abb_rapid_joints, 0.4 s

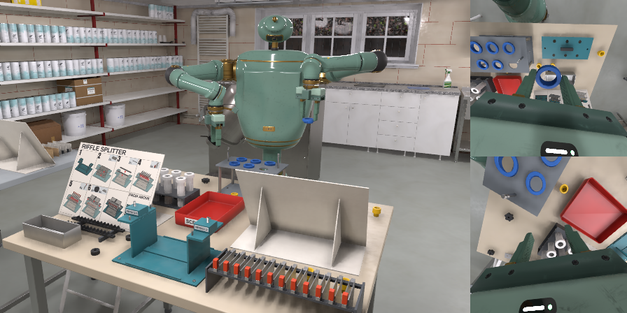R joints 89 41 -99 103 -123 96 -88, 439 -186 258, 0 0 -100, 85 53 0, 62. L joints 109 48 -102 117 133 -104 75, 388 200 373, 0 0 -100, 42 91 0, 48. Torso joints 511. Base. Camera 2051 271 663, -94 -22 -27, -23 97 1
T_ROB_R: MoveAbsJ [89.4,41.1,-99.3,103.3,-122.7,95.6,-88.5], vmax, fine, tool0;
T_ROB_R: g_MoveTo 61.9;
T_ROB_L: MoveAbsJ [108.9,48.3,-101.7,117.2,133.3,-103.7,75.0], vmax, fine, tool0;
T_ROB_L: g_MoveTo 47.7;
Set_torso [511.5];
Set_base [0.0,0.0,0.0];

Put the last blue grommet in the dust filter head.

T_ROB_R: MoveAbsJ [89.5,42.7,-100.6,88.9,-119.1,93.2,-103.7], vmax, fine, tool0;
T_ROB_L: g_MoveTo 42.8;
